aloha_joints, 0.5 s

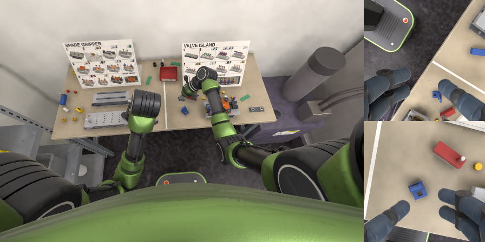R joints -8 15 83 40 -93 80, 578 -75 162, 20 4 -98, 32 -95 2, 33, tips 0 -26 146, 12 24 147, -12 24 147. L joints -30 -4 140 -35 -109 -142, 382 114 348, -1 0 -100, 89 46 0, 32, tips 0 25 146, 12 -24 146, -12 -24 147. Torso joints 844. Base. Head -4 67. Camera 92 -4 965, 39 -3 -92, -7 -100 0
[-0.531, -0.064, 2.452, -0.615, -1.906, -2.482, 0.25, 0.000, 0.025, 0.146, 0.012, -0.024, 0.146, -0.012, -0.024, 0.147, -0.146, 0.263, 1.448, 0.700, -1.630, 1.390, 0.26, 0.000, -0.026, 0.146, 0.012, 0.024, 0.147, -0.012, 0.024, 0.147, 0.844, 0.000, 0.000, 0.000, -0.072, 1.164]

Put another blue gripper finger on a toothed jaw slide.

[-0.532, -0.065, 2.454, -0.616, -1.907, -2.481, 0.25, 0.000, 0.025, 0.146, 0.012, -0.023, 0.146, -0.012, -0.024, 0.147, -0.216, 0.256, 1.335, 0.565, -1.151, 2.158, 0.26, 0.000, -0.025, 0.146, 0.012, 0.025, 0.147, -0.012, 0.024, 0.147, 0.844, 0.000, 0.000, 0.000, -0.072, 1.164]
